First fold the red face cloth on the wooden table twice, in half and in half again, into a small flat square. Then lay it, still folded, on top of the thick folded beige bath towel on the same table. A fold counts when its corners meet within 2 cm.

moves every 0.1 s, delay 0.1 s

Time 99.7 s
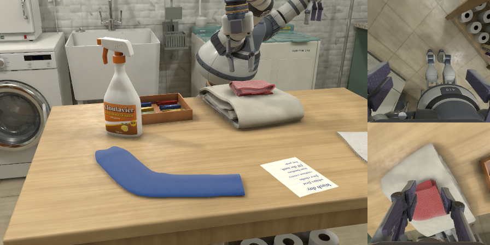C523 R542567524511599497404511524054e564531584 L639560671500600500444500417120e661528730

R493450526502500507500
R494462523501500504500e491480515
R497479514e494487511
R499494505501500501500
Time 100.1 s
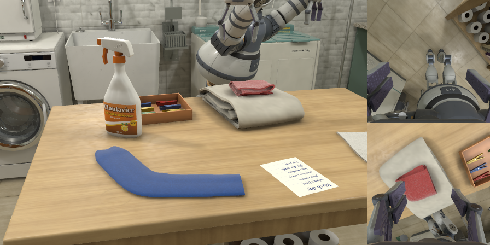C523 R540549533501600499403501524080e560523589 L639560672500600500444500417120e661528730

R500500500
hold
hold
hold
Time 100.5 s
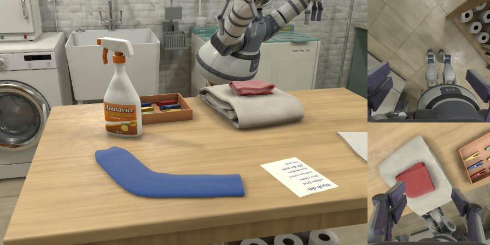C523 R540547534500600500403500524080e559522590 L639560671500600500444500417120e661528730

hold
hold
hold
hold
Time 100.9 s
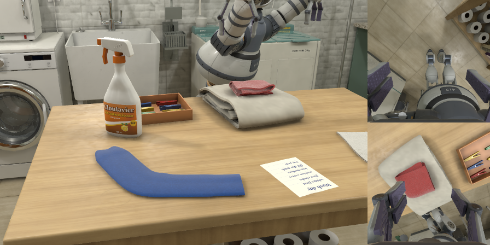C523 R540547534500600500403500524080e559522590 L639560672500600500444500417120e661528730

hold
hold
hold
hold
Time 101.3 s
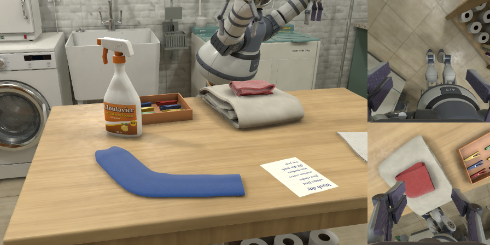C523 R540547534500600500403500524080e559522590 L639560672500600500444500417120e661528730

done
